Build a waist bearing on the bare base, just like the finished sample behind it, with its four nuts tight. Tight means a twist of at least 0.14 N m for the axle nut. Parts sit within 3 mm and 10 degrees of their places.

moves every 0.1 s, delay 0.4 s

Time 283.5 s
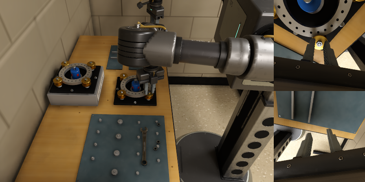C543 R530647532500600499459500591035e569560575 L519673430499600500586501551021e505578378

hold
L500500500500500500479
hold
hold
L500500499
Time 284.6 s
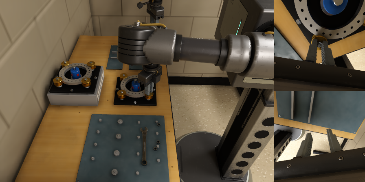C543 R530647532500600499459500591035e569559575 L519673430499600500567501575012e504578378

L500500499499556500500
L500500499499556501500e501488506
L500500499499556501500
L499500499499556501500
L499500499499556501500e502489506
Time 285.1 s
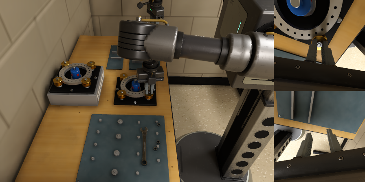C543 R530647532500600499459500591035e569560575 L519673431499600501600501494012e505575379

L499500499499556501500
L499499499499556501500
L499499499499557500500e503488507
L499499499499556500500
L499499499499556501500
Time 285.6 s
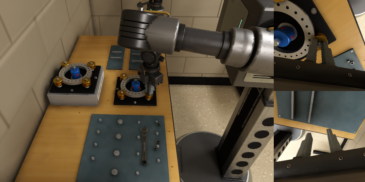C543 R530647532500600499459500591035e568559575 L519673430499600501548501412012e506569382

L499499500500556501500e504488508
L499499500500556501500
L499499500499556501500
L499499500499556501500
L499499500499556500500e501497502
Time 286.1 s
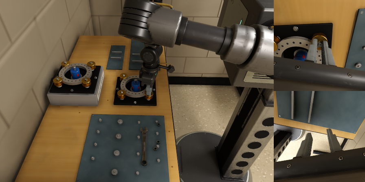C543 R530647532500600499459500591035e568559575 L519673430499600500451500413012e507564385

L499499500500553500500
L499499500500541500500
L500500500500492500500
hold
hold
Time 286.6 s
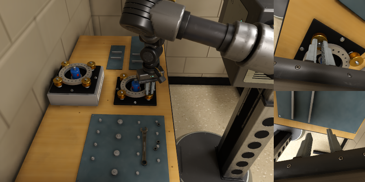C543 R530647532500600499459500591035e568559575 L519673430499600500400499493012e508561387

hold
hold
L500500500500501500500
L500500500500504500500
L500500500500505500500
L500500500500505500500
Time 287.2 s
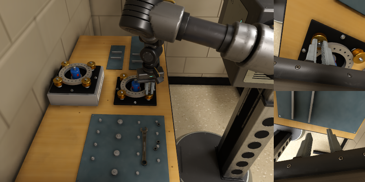C543 R530647532500600499459500591035e568559575 L519673430499600500401499486012e508562386

L500500500500504500500
L500500500500503500500
L500500500500502500500
L500500500500502500500
L500500500500502500500
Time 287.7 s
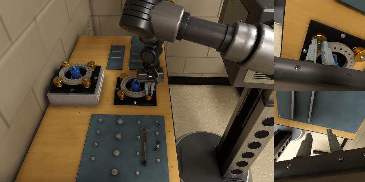C543 R530647532500600499459500591035e568559575 L519673430500600500400500492012e508561387

L500500500500502500500e501496503
L500500500500502500500
L500500500500503500500
hold
L500500500500502500500
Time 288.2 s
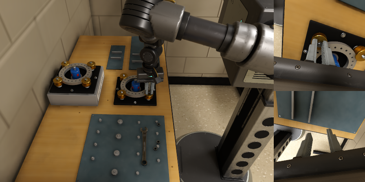C543 R530647532500600500459500591035e568559575 L519673430500600500400500495012e508561387

L500500499500502500500
L500500499500503500500
L500500499500504500500
L500500499500504500500
L500500499500504500500
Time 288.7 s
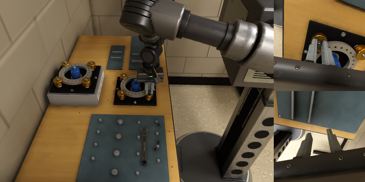C543 R530647532500600500459500591035e568559575 L519673430500600500400500498012e508560387

hold
L500500499500502500500
L500500499500502500500
L500500499500502501500
L500500499500502501500
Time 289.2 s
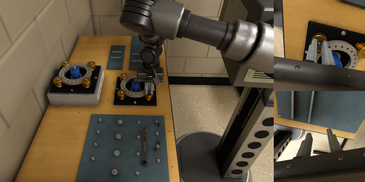C543 R530647532500600499459500591035e568559575 L519673430500600500400500503012e508560387

L500500499499502500500
L500500499499503500500
hold
L500500499500502500500
L500500499500502500500
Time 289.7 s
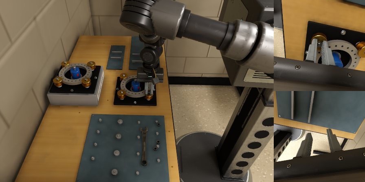C543 R530647532500600499459500591035e568559575 L519673430499600500400499506012e508560388

L500500500500503500500
L500500500500504500500
L500500500500504500500
L500500500500504500500
L500500499500503500500
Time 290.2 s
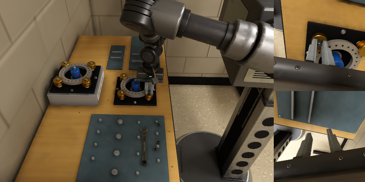C543 R530647532500600499459500591035e568559575 L519673430499600500400499509012e509560388

L500500499500502500500
L500500499500502500500e499503497
L500500500500502500500
L500500500500503500500
L500500500500504500500e499504497
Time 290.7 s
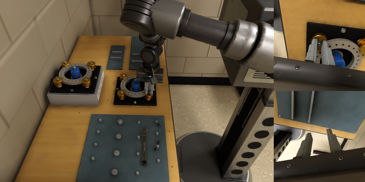C543 R530647532500600499459500591035e568559575 L519673430499600500401499514012e509560388

L500500499500505500500
L500500499500505500500
L500500499500505500500
L500500500500504500500
L500500500500503500500
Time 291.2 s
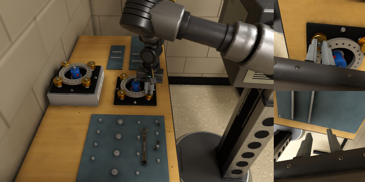C543 R530647532500600499459500591035e569560575 L519673430499600500402499519012e508561387

L500500500500503500500
hold
L500500499500502500500
L500500499500502500500
L500500500500504500500
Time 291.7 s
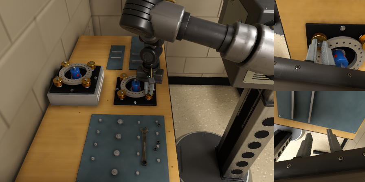C543 R530647532500600499459500591035e569559575 L519673430500600500403500525012e508561387

L500500500500505500500
L500500500500505500500
L500500500500505500500
L500500500500506500500
L500500500500500500500
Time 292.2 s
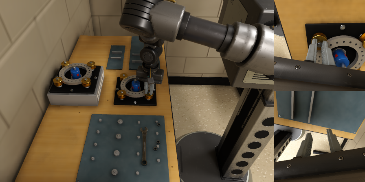C543 R530647532500600499459500591035e569559575 L519673430500600500404500529012e508561387

hold
hold
hold
hold
L500500500500502500500
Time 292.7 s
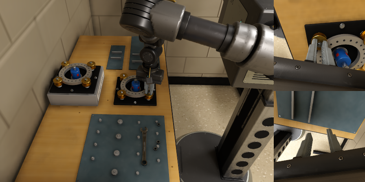C543 R530647532500600499459500591035e569559575 L519673430500600500405500532012e508561387

L500500500500504500500
L500500500500505500500
L500500500500505500500
L500500500500506500500
L500500500500505500500
L500500500500504500500
hold
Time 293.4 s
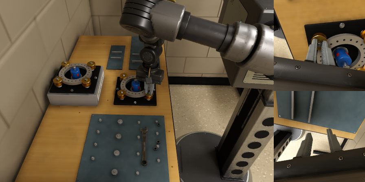C543 R530647532500600499459500591035e569559575 L519673430500600500407500537012e508561387

hold
hold
hold
L500500500500502500500
L500500500500505500500
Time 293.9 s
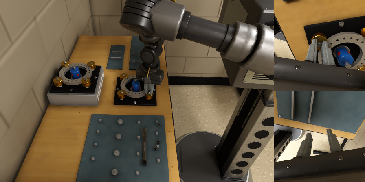C543 R530647532500600499459500591035e569559575 L519673430500600500409500541012e508561387

L500500500500507500500
L500500500500507500500
L500500500500507500500
L500500500500507500500
L500500500500507500500
L500500500500506500500
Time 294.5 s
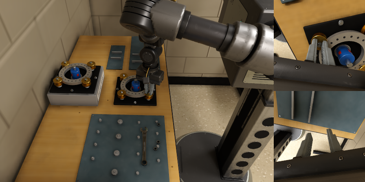C543 R530647532500600499459500591035e569559575 L519673430500600500412500548012e509560387

L500500500500504500500
hold
hold
hold
hold
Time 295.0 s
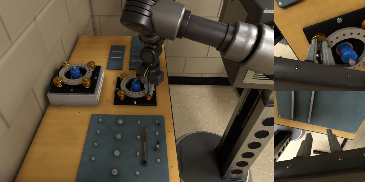C543 R530647532500600499459500591035e569559575 L519673430500600500417500556012e509560388

hold
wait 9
L500500500500501500514
L500500500500501500512
hold
hold
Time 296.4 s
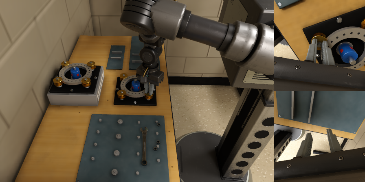C543 R530647532500600499459500591035e569559575 L519673430500600500417500556012e509560388

hold
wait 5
L500494500500480500500
L500489499500461500500
L501487497500452500500e499495490
L501488494500452500500
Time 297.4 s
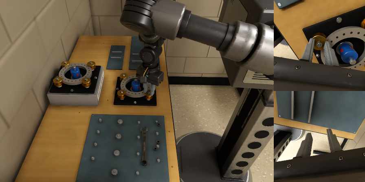C543 R530647532500600499459500591035e569559575 L519673430500600500418500557024e509560388

L502491489500452500500
L504495483500451500500
L505499478500451500500e495504478
L506501474500451500500
L506503471500452500500
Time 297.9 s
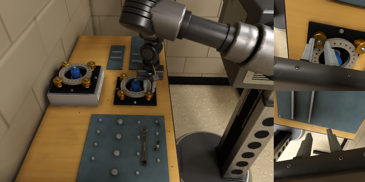C543 R530647532500600499459500591035e569560575 L519668429500600500400500491024e508559382

L507503470500452500500e497505473
L507502469500451500500
L507502468500451500500
L507502468500452500500e501503471
L506502470500452500500
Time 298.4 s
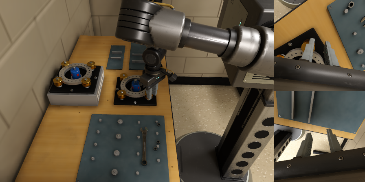C543 R530647532500600499459500591035e569559575 L522668416500600501443500418024e505562369

L506503473500452499500
L506506475500452499500e502506477
L506510479500452500500
L505513484500451500500
L504514489500452500500
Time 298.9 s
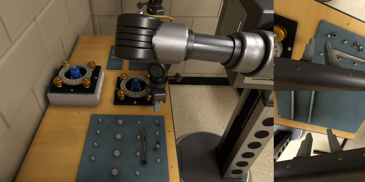C543 R530647532500600499459500591035e569560575 L525669400499600501527501404024e505564353

L502514493500452499500e499522490
Re500499500 L501514496500452499500
L500513498500454500500
L501509499500470500500
hold
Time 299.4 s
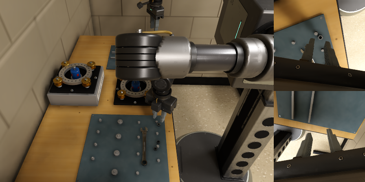C543 R530647532500600499459500591035e569559575 L528675391499600501591501458024e505571346

hold
hold
hold
hold
L500501501
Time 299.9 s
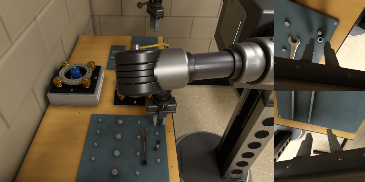C543 R530647532500600499459500591035e569559575 L528679391500600501600500509024e505576345

L500503501500499500500
L500505501
L500506501500499500500
L500506501
L500506501500499500500
L501505500
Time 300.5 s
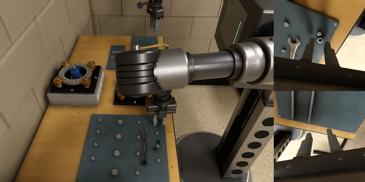C543 R530647532500600499459500591035e569559575 L528680391500600501600500510024e505577345

L501504500500499500500
L500503500
hold
hold
L500500500500500500476
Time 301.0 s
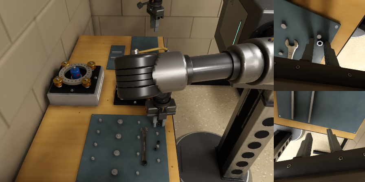C543 R530647532500600499459500591035e569559575 L528683391500600500599500511024e505580346

hold
hold
hold
hold
hold
L500492500500494500500
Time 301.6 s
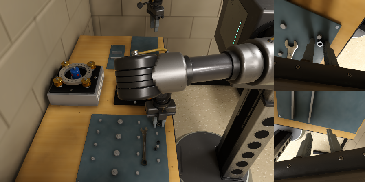C543 R530647532500600499459500591035e569559575 L528684391500600500599500512012e505580346

L500485500500488500500
L498480502500485500500
L494480505500485500500
L488483511500485500500
L482487518500485500500
L476489523500485500500
